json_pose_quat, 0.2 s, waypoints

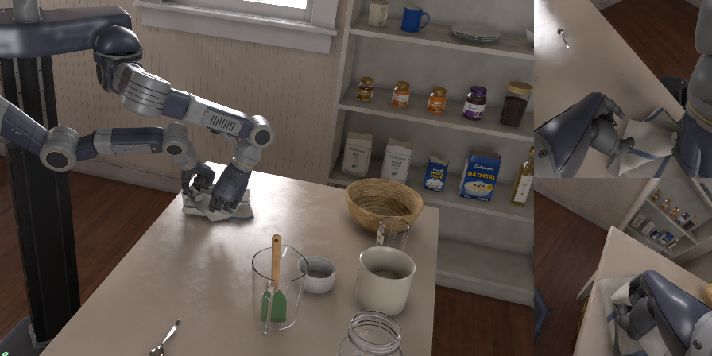R 233 369 19, 4 -8 -100, -45 89 -9, 0, tips 18 38 106, 19 51 108, 6 45 62, -10 43 56, -22 42 51. L 371 384 75, -52 8 -85, -54 74 39, 24, tips 15 -20 124, 15 -74 126, 6 -44 74, -10 -40 66, -22 -39 59. Camera 1602 -218 904, -75 46 -48, 48 87 7
{"right": {"position": [0.233, 0.369, 0.019], "rotation": [0.010, -0.232, 0.972, -0.044], "gripper": 0.000, "thumb": [0.018, 0.038, 0.106], "index": [0.019, 0.051, 0.108], "middle": [0.006, 0.045, 0.062], "ring": [-0.010, 0.043, 0.056], "little": [-0.022, 0.042, 0.051]}, "left": {"position": [0.371, 0.384, 0.075], "rotation": [0.238, 0.334, -0.903, -0.130], "gripper": 0.024, "thumb": [0.015, -0.020, 0.124], "index": [0.015, -0.074, 0.126], "middle": [0.006, -0.044, 0.074], "ring": [-0.010, -0.040, 0.066], "little": [-0.022, -0.039, 0.059]}}

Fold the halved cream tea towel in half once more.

{"right": {"position": [0.233, 0.370, 0.019], "thumb": [0.021, 0.061, 0.090], "index": [0.025, 0.030, 0.091], "middle": [0.006, 0.045, 0.063], "ring": [-0.011, 0.043, 0.056], "little": [-0.021, 0.042, 0.051]}, "left": {"position": [0.367, 0.383, 0.067], "rotation": [0.225, 0.338, -0.908, -0.098], "gripper": 0.026, "thumb": [0.015, -0.018, 0.124], "index": [0.015, -0.076, 0.126], "little": [-0.021, -0.039, 0.059]}}
